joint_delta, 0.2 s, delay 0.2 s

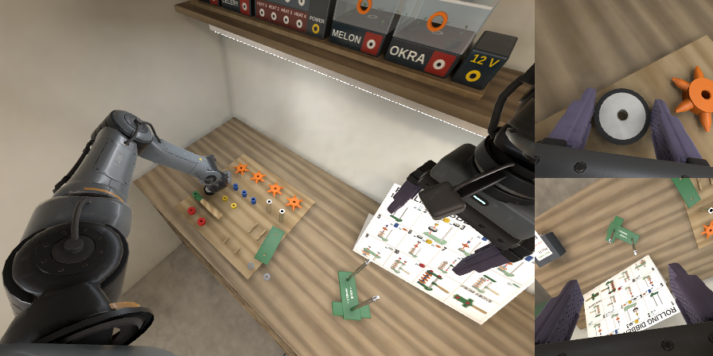R joints 153 -9 -131 83 -41 67 -172, 460 54 547, 0 0 -100, 0 100 0, 94. L joints 59 77 -117 82 -18 -43 -22, 358 716 29, 28 65 -71, 92 -39 0, 60. Torso joints 672. Base. Camera 200 63 838, 32 52 -79, 85 -53 0

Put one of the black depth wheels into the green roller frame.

R498512500502499498504500 L508511505514492495495484 B500500500
